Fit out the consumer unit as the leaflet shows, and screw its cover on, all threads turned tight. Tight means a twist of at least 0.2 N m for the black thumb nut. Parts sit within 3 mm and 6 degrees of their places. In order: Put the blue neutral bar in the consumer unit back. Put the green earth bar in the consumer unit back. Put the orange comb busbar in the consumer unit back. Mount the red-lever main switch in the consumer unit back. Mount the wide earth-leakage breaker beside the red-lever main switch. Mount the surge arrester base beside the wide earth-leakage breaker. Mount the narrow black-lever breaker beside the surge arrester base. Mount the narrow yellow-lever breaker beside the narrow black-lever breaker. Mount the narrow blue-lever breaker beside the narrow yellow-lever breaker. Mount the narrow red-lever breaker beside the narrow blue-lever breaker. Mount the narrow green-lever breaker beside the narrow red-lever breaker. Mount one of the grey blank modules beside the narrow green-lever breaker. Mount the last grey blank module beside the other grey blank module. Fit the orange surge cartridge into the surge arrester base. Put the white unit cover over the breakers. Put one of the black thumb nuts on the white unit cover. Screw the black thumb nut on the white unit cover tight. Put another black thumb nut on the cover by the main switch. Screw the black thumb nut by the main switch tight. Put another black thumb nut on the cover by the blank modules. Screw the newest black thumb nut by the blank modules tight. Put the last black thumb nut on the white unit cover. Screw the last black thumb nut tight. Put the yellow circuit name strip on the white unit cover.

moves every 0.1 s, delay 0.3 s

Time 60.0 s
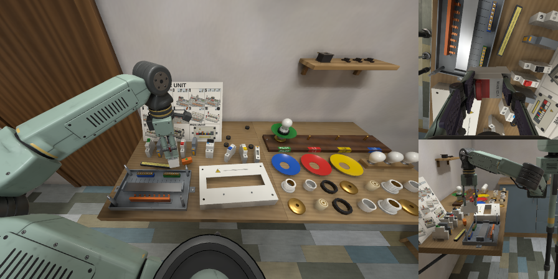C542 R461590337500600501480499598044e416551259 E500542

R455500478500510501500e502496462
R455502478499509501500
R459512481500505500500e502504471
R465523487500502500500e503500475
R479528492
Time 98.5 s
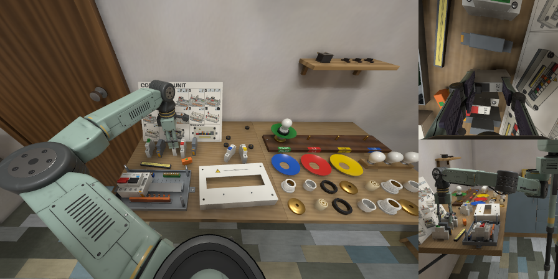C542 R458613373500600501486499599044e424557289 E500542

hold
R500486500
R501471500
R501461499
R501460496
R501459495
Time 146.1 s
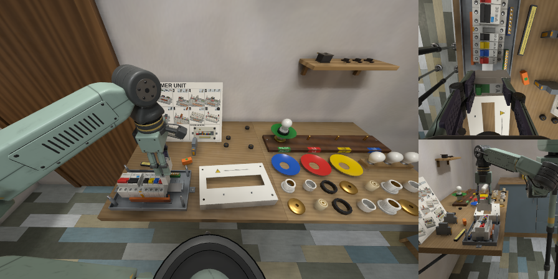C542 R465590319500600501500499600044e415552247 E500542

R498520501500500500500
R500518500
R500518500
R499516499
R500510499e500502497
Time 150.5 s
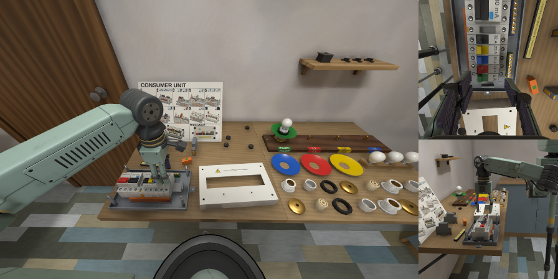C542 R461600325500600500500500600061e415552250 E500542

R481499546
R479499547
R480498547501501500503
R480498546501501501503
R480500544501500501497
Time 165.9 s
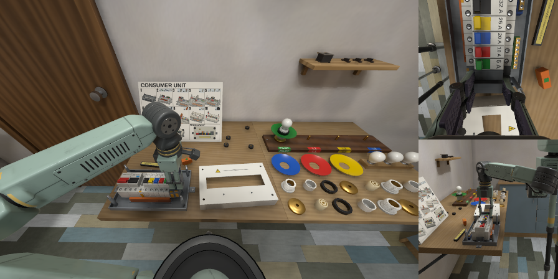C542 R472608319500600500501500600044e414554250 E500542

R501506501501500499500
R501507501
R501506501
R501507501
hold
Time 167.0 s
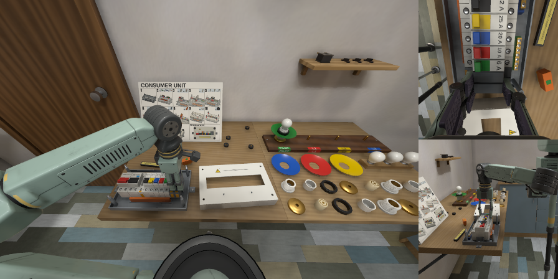C542 R472610319500600500500500600044e414555250 E500542

R502496502500500499514
hold
hold
hold
hold
hold
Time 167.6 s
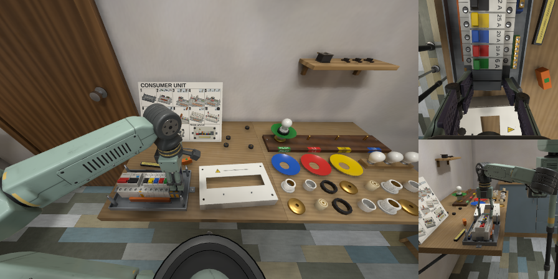C542 R473609320500600500500500600058e414555251 E500542

R500491500
R500476500
R500473500
R500486500
hold
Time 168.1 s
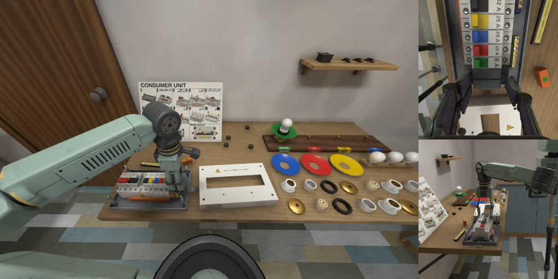C542 R473604320500600500500500600058e415553251 E500542

hold
hold
R501500506500507500500
R501501511500515500500
R501502514500518500500
R501502515500518500500e500504516
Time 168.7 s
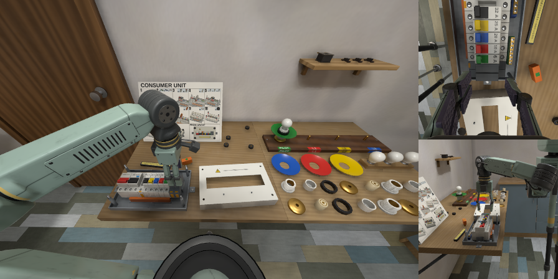C542 R473601320500600500501500600058e415552252 E500542

R501501515500518500500
R501500515501518501500
R501501515501518500500
R502501515500518500500
R502501514500518500500
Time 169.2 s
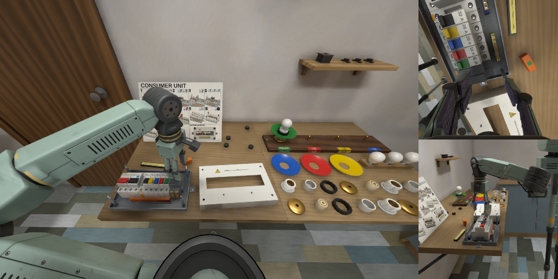C542 R473602327501600500533500594058e415556261 E500542

R501501514500518500500e503497511
R501501514500517500500e505489507
R501501515501518501500
R502501515501518500500
R501501515500518500500
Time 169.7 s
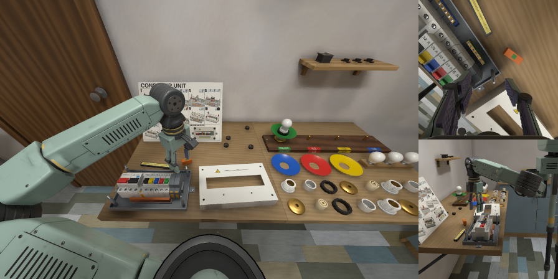C542 R474602336501600499565500576058e417556268 E500542

R501501515500518500500
R502501514500517500500
R501501514501517500500
R501503514501517500500
R502515514500511500500
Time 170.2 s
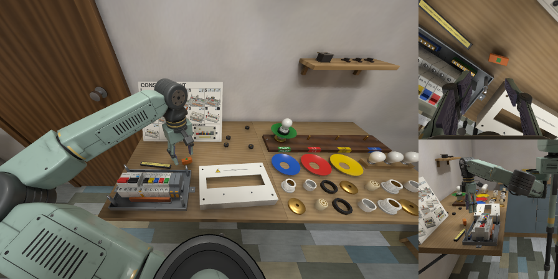C542 R475602343501600500584500554058e418558275 E500542

R502528514
R501532509
R499528504
R499520501
R499513500
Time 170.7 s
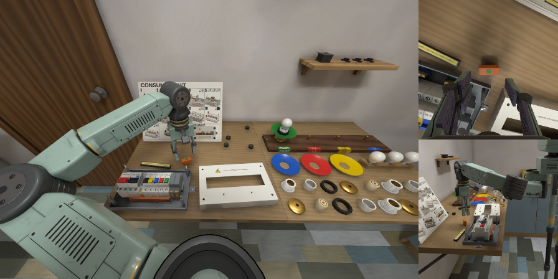C542 R476610350501600499593500536058e419564281 E500542

hold
hold
R500500500
hold
R500500500500500500460
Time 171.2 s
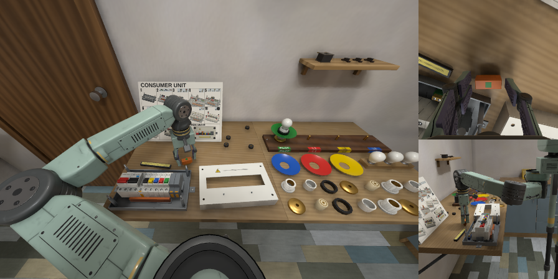C542 R475618351501600500593500536058e418567281 E500542

R500500500500500500460
R500500500500500500460
R500500500500500500460
R500500500500500500490
R500500500500500500490
R500500500500500500490
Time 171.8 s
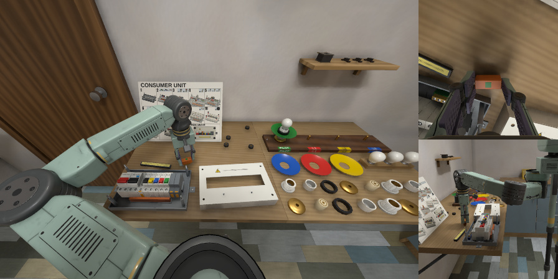C542 R475618351501600500593500536044e418567281 E500542

hold
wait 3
R500478500
R500458500
R499455498
R497465497e504470493
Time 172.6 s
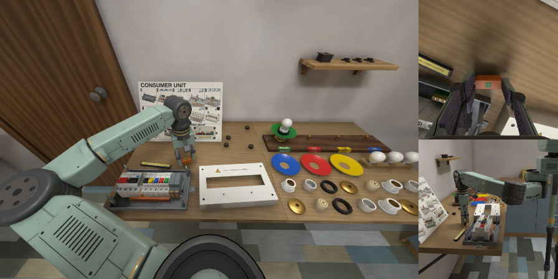C542 R475615351501600500593500536044e419566281 E500542

R496470497e505465489
R495472495500499500500
R490483491500492500500
R485493487500486500500
R483499485500483500500
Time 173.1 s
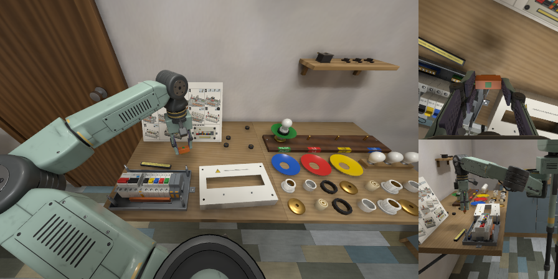C542 R473595349500600500593499538044e421552278 E500542

R483499485500482500500
R483499485499481500500
R484499485499482500500
R483499484500482500500
R483499484500483500500
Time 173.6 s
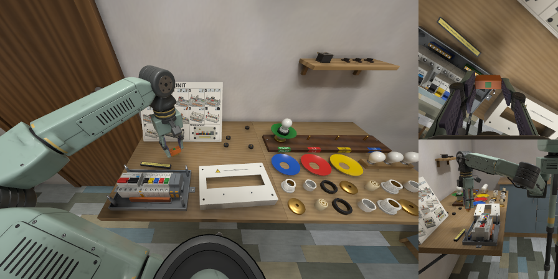C542 R465594342500600500578499563044e418550266 E500542

R483499485500483500500e499493476
R483499485500482500500
R482499484499482500500e497503478
R482499485499483500500
R482499485500482500500
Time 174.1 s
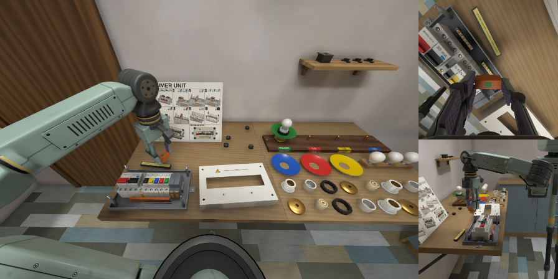C542 R455594333500600501550499586044e417547253 E500542

R483499484500482500500
R484498484500482500500
R484499484499482500500
R483498483499482501500
R483499484500483501500
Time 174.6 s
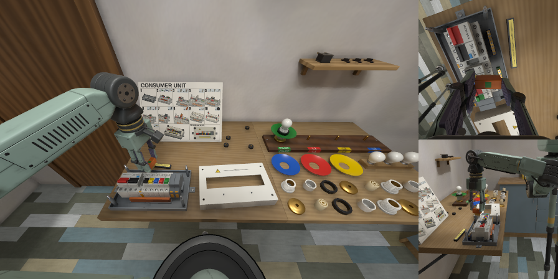C542 R447593325501600501523499597044e417548241 E500542

R490504491500490500500
R496509497
R499512500
R500511501
R500507500
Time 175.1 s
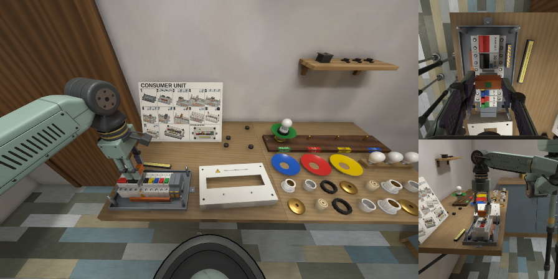C542 R441595319500600500501500600044e418548233 E500542

R500502500
hold
hold
R500504501500499500500
R500509501
R500510501
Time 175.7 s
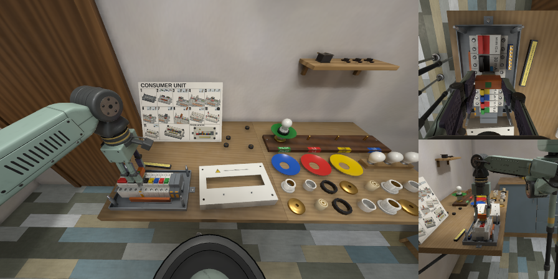C542 R441597319500600500501500600044e417549233 E500542

R500507500
R500506500
R500505500
R500505500
R500504500
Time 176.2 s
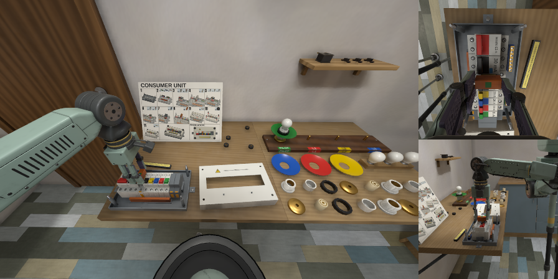C542 R441601319500600500500500600044e417551233 E500542

R500503500
hold
hold
hold
R501500499
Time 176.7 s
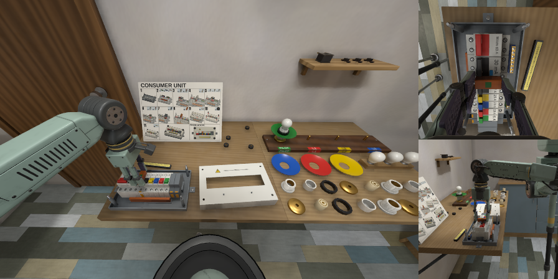C542 R441604319500600500500500600044e416552233 E500542

R501501499
R500503499
R500504499
R500505499
R500505500
R500506500
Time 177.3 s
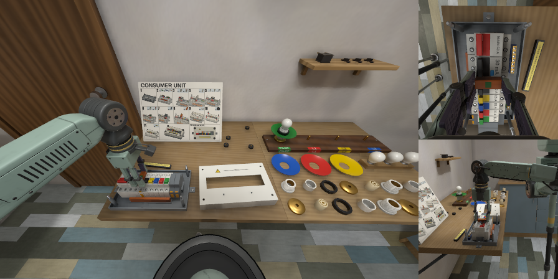C542 R441604319500600500500500600044e416552232 E500542

R500508500
R500510500
R500512500
hold
hold
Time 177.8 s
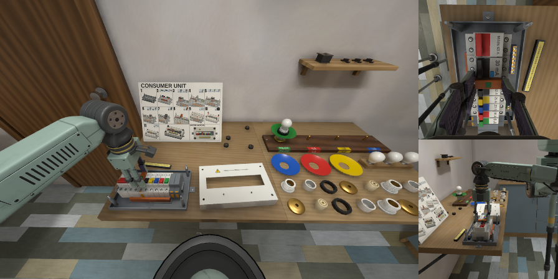C542 R441607319500600501500499600044e416554232 E500542

R501507500
R500509499
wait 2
R500503500
R501498500
R501497500
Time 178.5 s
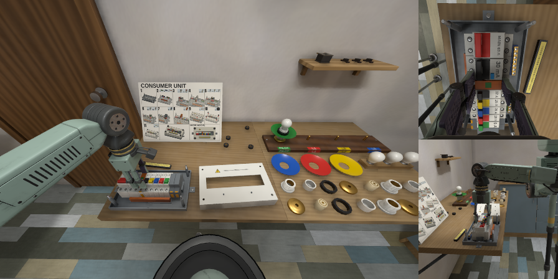C542 R441607319500600501500499600044e416554232 E500542

hold
hold
R500497500500500500514
R500497500500500500510
hold
hold
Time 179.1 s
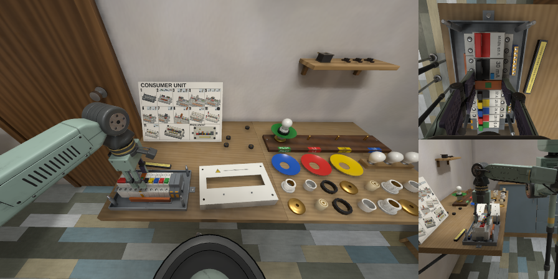C542 R441607319500600501500499600045e416554232 E500542

R500493500
R500478500
R500475500
R500486500
R500497500
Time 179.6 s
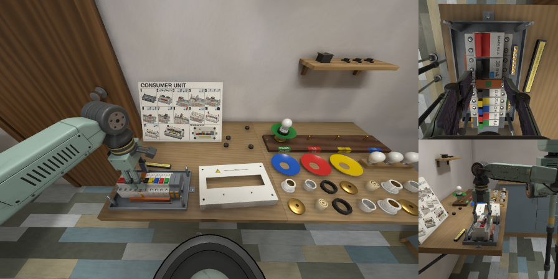C542 R441602319500600501500499600054e416552232 E500542

hold
hold
R522500504500499500516
R544500508500498500500e503485521
R554500510499498500500
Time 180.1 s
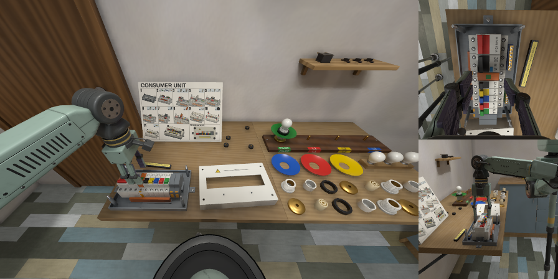C542 R441599319500600501500499600054e417550232 E500542

R554501510e498498538
R554501510500498500500
R553502510e503497542
R555501510500498499500e504503548
R555501511500498499500e507505552
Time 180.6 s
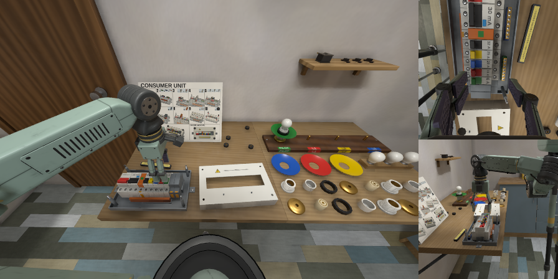C542 R469599325499600500496500600070e418546249 E500542

R554500511500498499500e511506555
R554501511501498499500e516501554
R553505511e519505555
R551510510e523509554
R552513510
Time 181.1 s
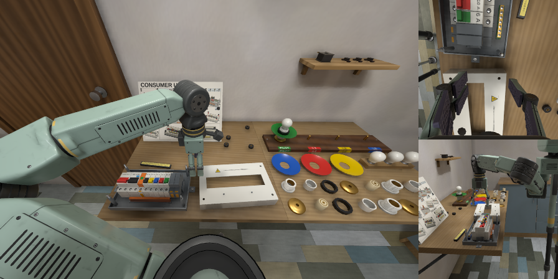C542 R495599330500600500493500600070e423546277 E500542

R549514510
R538518507500500500500
R526522505
R513520502
R504514500
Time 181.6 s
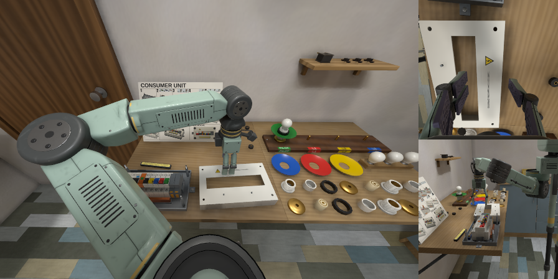C542 R520606335499600500493500600070e437547302 E500542

R500512499
R499512499
R499507499
hold
R500500500
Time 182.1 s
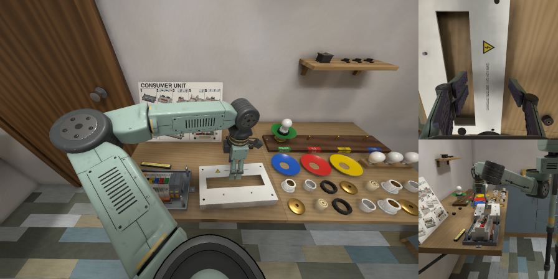C542 R524615335500600500493500600070e439549305 E500542

hold
R500500500500500500460
R500501501500500500460
R500502502500500500460
R500502502500500500460
R500501501500500500490
